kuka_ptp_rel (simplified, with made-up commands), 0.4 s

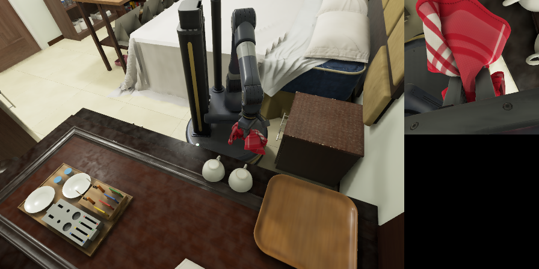R joints 83 18 91 0 71 -51, 109 -389 261, -1 0 -100, -52 -85 0, 11. Torso joints 95. Base. Camera 33 -1028 996, -13 64 -75, 99 11 -8

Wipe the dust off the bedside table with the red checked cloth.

PTP_REL {A1 -15.58, A2 -1.83, A3 11.15, A4 0.36, A5 -9.26, A6 11.79}
GRIP(5.9)
